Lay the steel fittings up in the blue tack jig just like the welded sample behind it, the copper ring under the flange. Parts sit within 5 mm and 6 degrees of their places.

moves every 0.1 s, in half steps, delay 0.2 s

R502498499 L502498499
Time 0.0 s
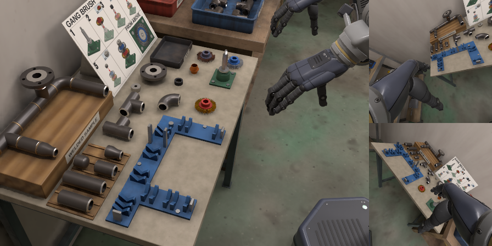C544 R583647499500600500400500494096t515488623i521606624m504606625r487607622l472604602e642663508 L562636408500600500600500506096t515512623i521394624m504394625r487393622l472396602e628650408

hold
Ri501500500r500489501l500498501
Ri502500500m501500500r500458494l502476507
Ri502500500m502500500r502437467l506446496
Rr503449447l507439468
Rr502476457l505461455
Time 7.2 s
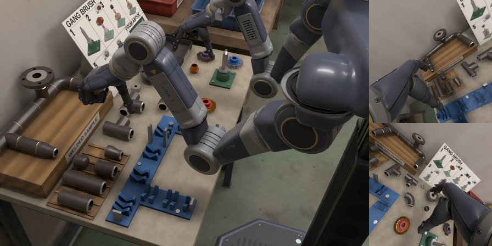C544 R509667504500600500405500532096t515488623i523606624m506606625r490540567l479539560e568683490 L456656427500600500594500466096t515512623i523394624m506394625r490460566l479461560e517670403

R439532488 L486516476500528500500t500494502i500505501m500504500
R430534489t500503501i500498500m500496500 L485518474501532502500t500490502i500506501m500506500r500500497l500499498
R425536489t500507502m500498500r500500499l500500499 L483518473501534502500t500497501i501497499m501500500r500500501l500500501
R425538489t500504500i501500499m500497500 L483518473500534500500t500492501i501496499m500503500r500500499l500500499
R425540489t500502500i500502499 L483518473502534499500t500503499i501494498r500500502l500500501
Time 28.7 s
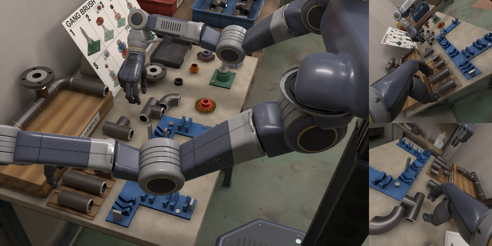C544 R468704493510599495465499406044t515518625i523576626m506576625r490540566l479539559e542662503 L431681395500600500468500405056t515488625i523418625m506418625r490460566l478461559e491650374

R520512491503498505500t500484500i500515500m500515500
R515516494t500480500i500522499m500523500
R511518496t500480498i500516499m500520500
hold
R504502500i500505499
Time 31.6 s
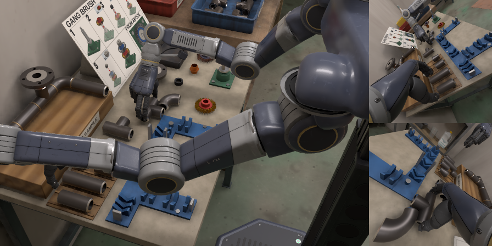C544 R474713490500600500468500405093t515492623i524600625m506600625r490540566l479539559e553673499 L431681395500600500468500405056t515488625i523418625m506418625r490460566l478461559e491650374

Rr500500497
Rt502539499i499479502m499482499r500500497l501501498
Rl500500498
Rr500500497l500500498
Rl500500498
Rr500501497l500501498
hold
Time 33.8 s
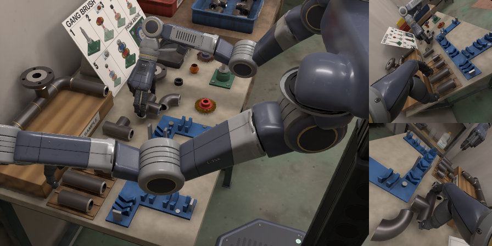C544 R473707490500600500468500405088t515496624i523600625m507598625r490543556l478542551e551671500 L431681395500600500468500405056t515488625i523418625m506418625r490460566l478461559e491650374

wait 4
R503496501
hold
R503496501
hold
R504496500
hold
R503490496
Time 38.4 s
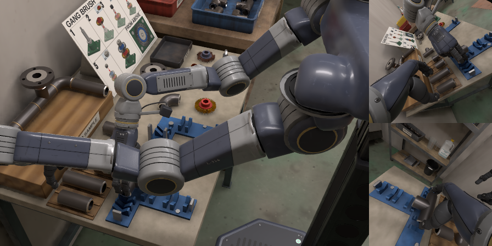C544 R469703409512599499467503406088t515496624i523600625m506597625r490543556l478542551e536666470 L431682395500600500468500405056t515488625i523418625m506418625r490460566l478461559e491651374

hold
hold
Rt502535500
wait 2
R502494503
hold
R504494503
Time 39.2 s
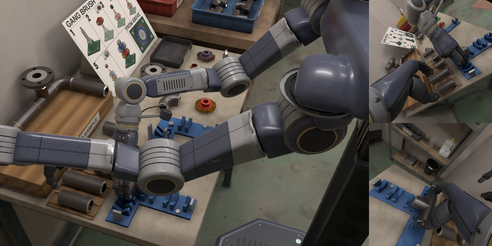C544 R469705409512599499467503406088t515496624i523600625m506597625r490543556l478542551e536666470 L431682394500600500468500405056t515488625i523418625m506418625r490460566l478461559e491651374

hold
hold
R504498503
R504502503
R501506502
R500506500
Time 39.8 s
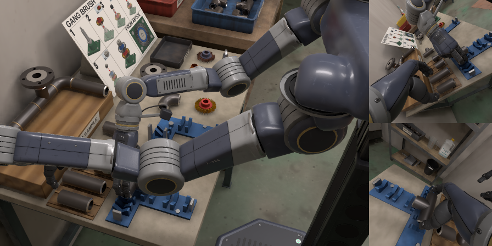C544 R469705410512599499467503406088t515495624i523600625m506597625r490543556l478542551e536666470 L431682394500600500468500405056t515488625i523418625m506418625r490460566l478461559e491651374

R503506501
R504506503
hold
hold
hold
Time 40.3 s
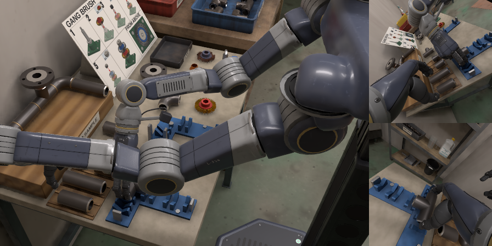C544 R469707409512599498467502405088t515496624i524600625m506597626r490543556l478542551e537666470 L431681394500600500468500405056t515488625i523418625m506418625r490460566l478461559e491651374

R504502503t501526501i500484502m499489500
R503500501t500509501i500495501m500496500
Rt500499500i500501500m500501500
R502498499t500498500i500502500m500502500
R503492498500500504500t500497500i500500501m500503500
R504484500502500508500t500497500i500503500m500504500
R504476503501500511500t501495499i500504499m500507500r500498504l501498503
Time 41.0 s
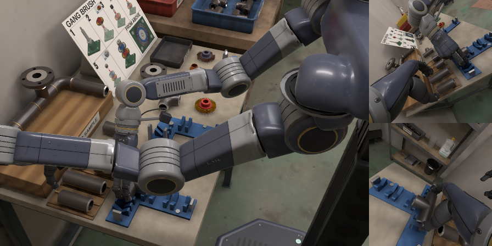C544 R469708409512599498467502405094t515492624i524602625m506599625r490543556l478542551e537666469 L431682394500600500468500405056t515488625i523418625m506418625r490460566l478461559e491651374

R504472503501500511500t501498500i500502500m500504500r500499504l500499503
R504472503501500511500t500498500i500501500m500503500r500497504l500498505
R504472507500502509500t500501501i500499501m500499500r500499505
R502472515501508506500r500499505l500500503
R502470524502514503500t500503501i500497501m500496500r500500505l501499504
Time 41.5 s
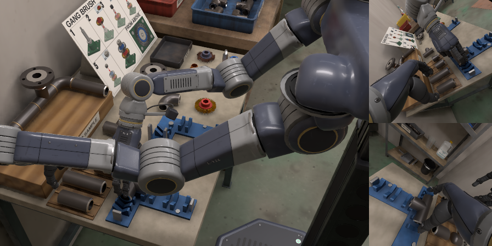C544 R469701410502600500467500406096t515488623i524606624m506606626r490541560l478540555e538668471 L431681394500600500468500405056t515488625i523418625m506418625r490460566l478461559e491651374

R502468533501518502500t500508502i500497501m500499500r500500502l501499503e504504520
R502466540500520500500t500503501i500496501m500498500r500500501
R501468538500520500500t500505501i500496501m500497500
R500470537500520500500t500511502i500493501m500493500r500500498l500500498
R501478527500516500500t500501500i500501500m500499500r500500501l500501500
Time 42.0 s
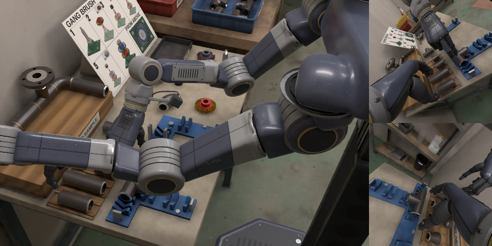C544 R468693418500600500453500412093t515494625i524600626m506603626r490540566l479539560e541670475 L431681394500600500468500405056t515488625i523418625m506418625r490460566l478461559e491651374

R501484518500510500500t500507501i500497500m500496500r500500499l500500499
Rt500494499i500502499m500501500r500500501l500500501
R502496503
hold
Rt500498499
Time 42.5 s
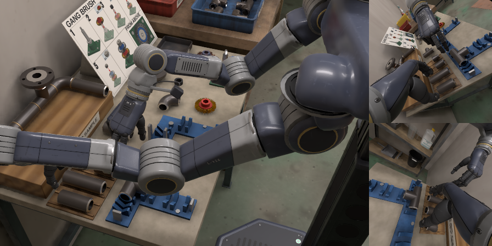C544 R468689423500600500444500417085t515498626i524597626m506598626r490540565l479539559e542671477 L431681394500600500468500405056t515488625i523418625m506418625r490460566l478461559e491651374

R502498503 L504500503
R502498508497504499500t500502501i500498501m500498500 L504508503
R500500516496508497500t500501500i500499500m500499500 L503520505m500501500
R498500524494514497500t500505501i500498500m500498500 L503534510t500499500
R494500535492520498500t500500499m500498499 L505546513498500501500
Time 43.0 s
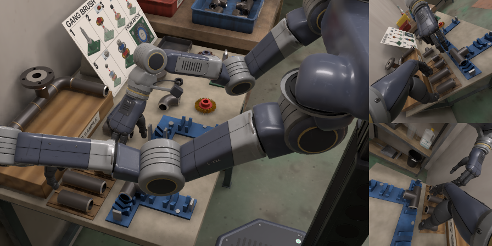C544 R468689424501600499443500418089t515495625i524598626m506598626r490540566l479539559e542671478 L431683395500600500468500405056t515488625i523418625m506418625r490460566l478461559e491651374

R490500544488526495500t500501500i500499500m500498500 L506554515t501495499i500503500m500502499r500500499
R490502551487530493500t500499499i500497500m500497500 L506558515t501500500i500500501m500501500r500499500
R489502554485534494500t500501499 L505552513t500496500i500502501m500503500r500500499
R489502554485534494500t500502499i500497499m500497500 L505546509500502500500t500501500i501500500m500500501r500500501
R490502556485534494500t500503500 L503540505
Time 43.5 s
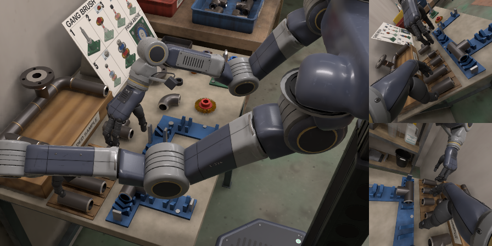C544 R465689434504599489426495433083t515497625i524595626m506595625r490540566l479539559e546674480 L431697398500600500468500405052t515486624i523419625m506419625r490460566l478461559e494655375

R492502555487534493500t500504501i500499500m500497500 L502534503t500502500m500499500
R492502555487532493500t500516501i500493501m500491500r500500498l500500498 L503528501
R491502553485532494500t500503500i500496500m500496500r499500500l501500500 L504520500
R491502553485534494500l500500501 L504510500r500500499
R491502553484534493500t500498499i500499500m500498500r500500501l500500501
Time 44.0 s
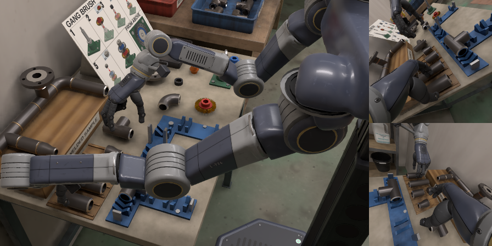C544 R462690448504597474408493461066t515507626i524589626m506588625r490540565l479539558e551677483 L431707399500600500467500406052t515487624i524420625m506420626r490460567l478461559e494656375

R491502553484534493500t500510499i500494500m500493499r500501498l500500498
R489504554487534493500t500503500i500497500m500498500r500500501l501500500
R491506553485532494500t500502500i500497500m500498500r500500501
R493508550484530495500m500501501l500500501
R494514542485528497500
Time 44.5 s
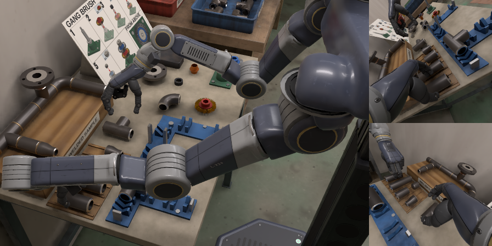C544 R458691462499592460400496493059t515510625i524584625m506584625r490540565l479539559e554679484 L431708399500600500467500406052t515487624i524420625m506420625r490460566l478461559e494656375

R496518534486526499500t500499500
R498524529484522500500t500504500i500498500m500497500r500500499
R499528523483520503500t500502500i500499500m500498500r500500501
R499530519481520504500t500505500i500497500m500497499r500500499
R502534515481518504500t500499500i501500500m500499500r500500501
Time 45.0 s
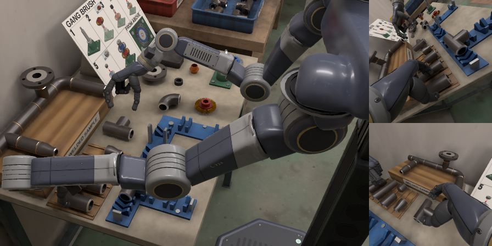C544 R456696472490585448402499517057t515511625i523583625m506583626r490540566l478539559e559681483 L431708399500600500467500406052t515487624i524420625m506420625r490460566l478461559e494656375

R502534512482516505500t499500500i500499500
R501530511482516505500
R502522508486512503500
R503514505492508502500
R502506503
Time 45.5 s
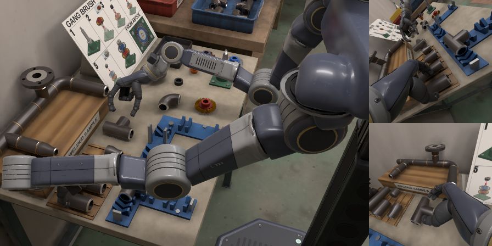C544 R455704475478574437406500533054t515512625i524581625m506581626r490540567l478539559e565684481 L431708399500600500467500406052t515487624i524420625m506420625r490460566l479461559e494656375

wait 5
R502498499
hold
hold
hold
L503508498t500497500i499502500m500502500
L505516497500498500500t500492499i499504500m500504499r500500498l500500499
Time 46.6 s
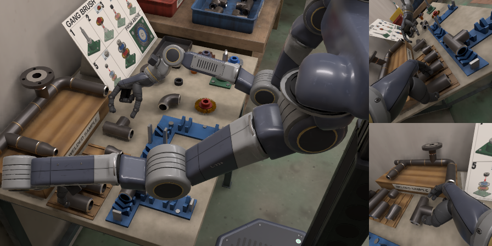C544 R455706476476573436406500535054t515512625i524581625m506581626r490540567l479539559e567685480 L431708399500600500467500406052t515487624i524420625m506420625r490460566l478461559e494656375

R502500499 L503520498t500496499i500502500m500502499r499500500l501500500
L502520499t501490499i500505500m500505499r500500499l501500499
L502516499t500503500i500499500m500499500r500500501l500500501
L503514498t500504501i500499500m500498501
L504510500m500495502l500500501
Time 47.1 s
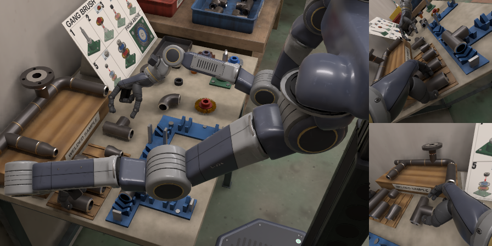C544 R455706476476573436406500535054t515512625i524581625m506581626r490540567l479539559e567685480 L431712399500600500468500405042t515480624i524423625m506424624r490460565l479461559e494656374

L504506503m500494501
Lm500495501
Lt500494500i500508500m500504501
L505500504i500511501m500504501
R503498501 Li500505500m500499500
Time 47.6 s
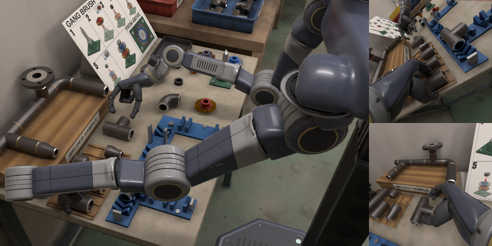C544 R455706475476573436406500535054t515512625i524581625m506581626r490540567l479539559e566685480 L431714398500600500468500405046t515484625i524422625m506425625r490460566l479461560e494655374

Lt500495500i500498500
Lt500493499i499505499m500504499
Lt501481495i499513497m500511497r500499498l500500498
Lt503470490i498519495m500517494r500500497l501500497
Lt503467489i498518495m499517494
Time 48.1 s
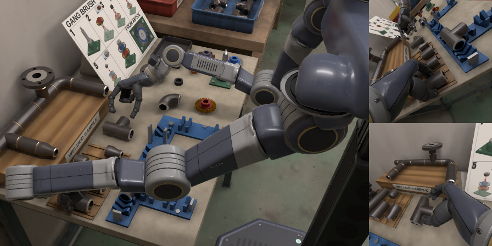C544 R455706475476573436406500535054t515512625i524581625m506581626r490540567l479539559e567685480 L431715398500600500468500405036t515478625i524428626m506428625r490460566l479461560e494656374

Li498518495r500500497l501499497
Lt503468489i498517495r500500497
Lt503470490i498516496m500515495l500500498
Lt503473491i498514496m500513495r500500497l500500498
Lt502475492m500512496l500500498
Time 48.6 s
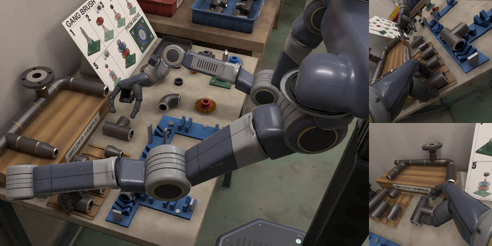C544 R455706475476573436406500535054t515512625i524581625m506581626r490540567l479539559e567685480 L431715398500600500468500405032t515478624i524431625m506431625r490460561l479460556e494656374

Lt502477494i499513497r500499497l500499498
Lt502478494i499512497m499511497l500499498
hold
Lt502479494m500510497r500499499l500499499
L503496498t502479495l500499499
Lr499499499
Lt502478494m499511496r499499499
hold
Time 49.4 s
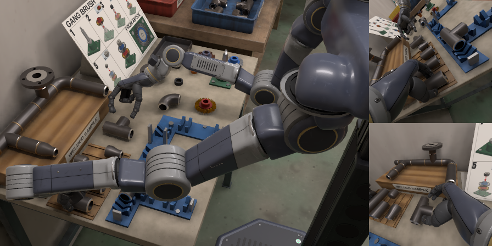C544 R455706475476573436406500535054t515512625i524581625m506581626r490540567l479539559e567685480 L431715398500600500468500405033t515478624i524430625m507430625r490458557l478458551e494656374

hold
L503488501
L503478501t502477494
L503470501i499513497
L504468500
L504468500
L503474501
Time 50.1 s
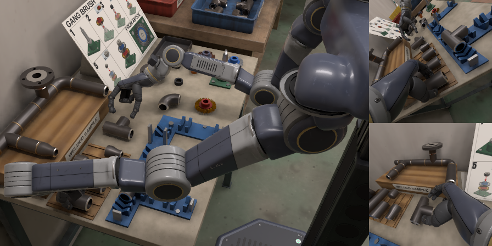C544 R455706475476573436406500535054t515512625i524581625m506581626r490540567l479539559e567685480 L431712398500600500468500405033t515478624i524430625m506430625r490458556l478458551e495656374

L501484502
hold
hold
L503494498t502478494i498512497
L504492500
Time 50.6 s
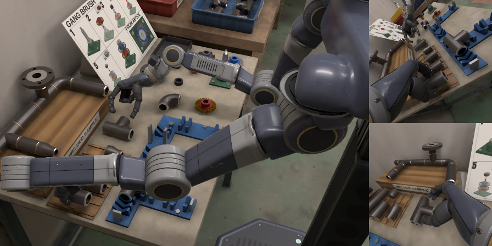C544 R455706475476573436406500535054t515512625i524581625m506581626r490540567l479539559e567685480 L431707398500600500468500405033t515478624i524431626m506430625r490458556l478458551e494656375

L508486502500496500500
L513478507500492500500
L519466510500486500500
L521458513498482501500
L525462516498480501500
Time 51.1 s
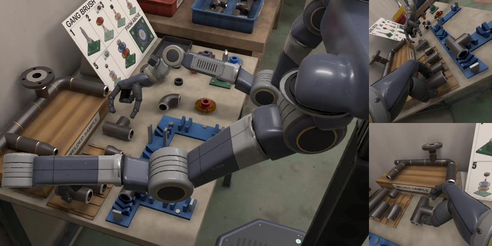C544 R455706475476573436406500535054t515512625i524581625m506581626r490540567l479539559e567685480 L432704399500600500472500404033t515478624i523430626m506430625r490458556l478458551e496658375

L526470518500478500500
L531482522502472499500
L534490524500468500500
L537494525500468500500
L535494526500468500500
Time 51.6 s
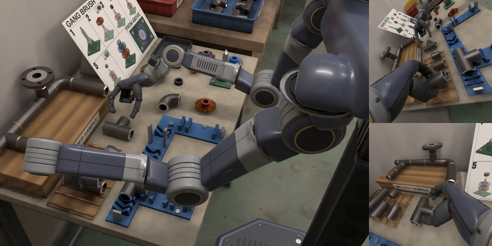C544 R455706475476573436406500535054t515512625i524581625m506581626r490540567l479539559e567685480 L439697404500600500495500400033t515478624i523430626m506430625r490458556l478458551e505668379

L533496527500466500500
L533496527500466500500
L535496526500468500500
L535496526500468500500
L533496527500466500500
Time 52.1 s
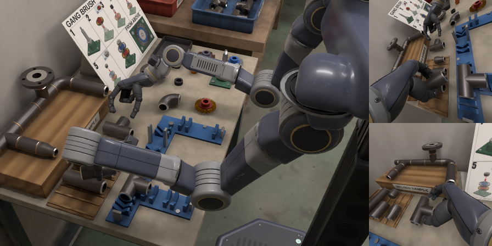C544 R455706475476573436406500535054t515512625i524581625m506581626r490540567l479539559e567685480 L448697411500600499526499403033t515478624i523430626m506430625r490458556l478458551e518678383

L533496527500466500500
L533496527500468500500
L533496527500468500500
L534496529500466500500
L534496529500466500500
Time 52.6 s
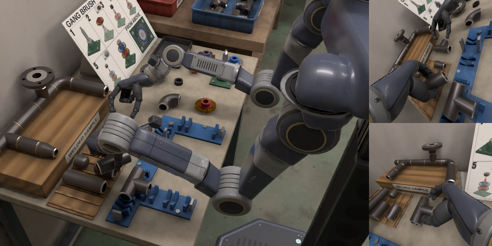C544 R455706476476572436406500535054t515512625i524581625m506581626r490540567l479539559e567685480 L457697418500600499554499416033t515478624i523430626m506430625r490458556l478458551e532684384

L536496528500468500500
L538496527500468500500
L538496527500466500500
L535494526501466502500
L532494525501468502500
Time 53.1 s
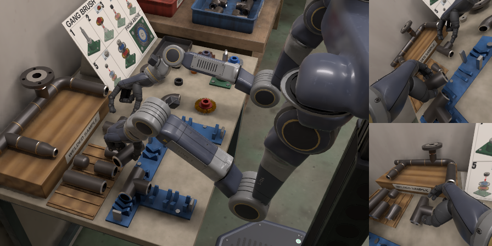C544 R455706476476572436406500535054t515512625i524581625m506581626r490540567l479539559e567685480 L466697426501600499578499437033t515478624i523430626m506430625r490458556l478458551e543687383

L532496524500470500500
L529506518500474500500
L523514512500478500500
L517526506500484500500
L511532503500490500500
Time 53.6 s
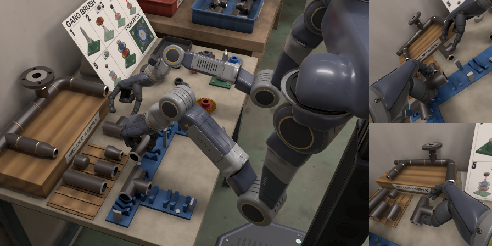C544 R455706476476572436406500535054t515512625i524581625m506581626r490540567l479539559e566685480 L474698432500600500592500461033t515478624i523430626m506430625r490458556l478458551e548688381

L509530500502494499500
L506524499
L503520498500498500500
L502516499
L500508500
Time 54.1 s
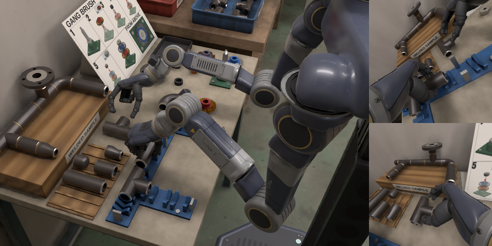C544 R455706476476572436406500535054t515512625i524581625m506581626r490540567l479539559e566685480 L476706433500600500595500468033t515478624i523430626m506430625r490458556l478458551e553689377

hold
hold
Lt501478494m500510497
hold
L501500497
L500502496500502500500
